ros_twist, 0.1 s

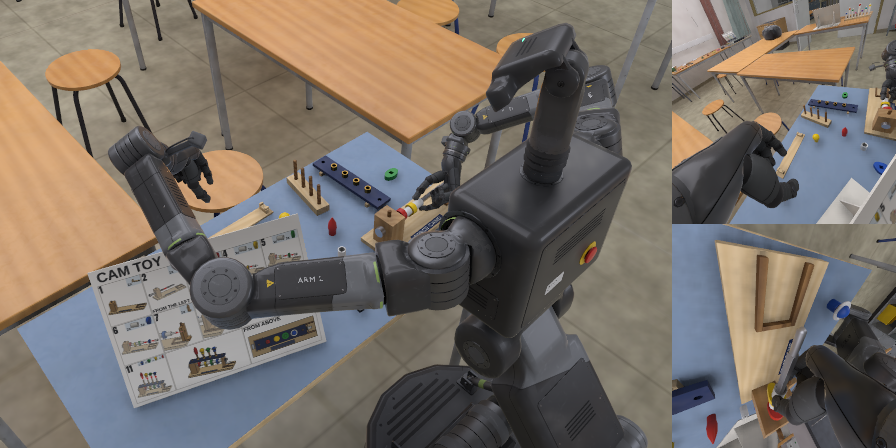R 372 -166 811, 24 92 -30, -71 -4 -70, 7, tips 15 32 124, 15 62 125, 7 45 62, -10 43 56, -22 42 51. L 537 330 1050, -22 -26 -94, -77 64 0, 23, tips 15 -21 124, 15 -73 125, 6 -43 74, -10 -40 66, -22 -39 60. Base. Camera -320 740 1878, 52 -46 -72, -67 -74 0

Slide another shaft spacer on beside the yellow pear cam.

right_twist: {linear: {x: 0.001, y: 0.004, z: -0.004}, angular: {x: 0.00, y: 0.00, z: 0.00}}
right_gripper: {position: 0.000}
right_thumb: {thumb_x: 0.000, thumb_y: 0.000, thumb_z: 0.000}
right_index: {index_x: 0.000, index_y: 0.000, index_z: 0.000}
right_middle: {middle_x: 0.000, middle_y: 0.000, middle_z: 0.000}
right_ring: {ring_x: 0.000, ring_y: 0.000, ring_z: 0.000}
right_little: {little_x: 0.000, little_y: 0.000, little_z: 0.000}
left_twist: {linear: {x: 0.000, y: 0.000, z: 0.000}, angular: {x: 0.00, y: 0.00, z: 0.00}}
left_gripper: {position: 0.023}
left_thumb: {thumb_x: 0.000, thumb_y: 0.000, thumb_z: 0.000}
left_index: {index_x: 0.000, index_y: 0.000, index_z: 0.000}
left_middle: {middle_x: 0.000, middle_y: 0.000, middle_z: 0.000}
left_ring: {ring_x: 0.000, ring_y: 0.000, ring_z: 0.000}
left_little: {little_x: 0.000, little_y: 0.000, little_z: 0.000}
cmd_vel: {linear: {x: 0.000, y: 0.000}, angular: {z: 0.00}}
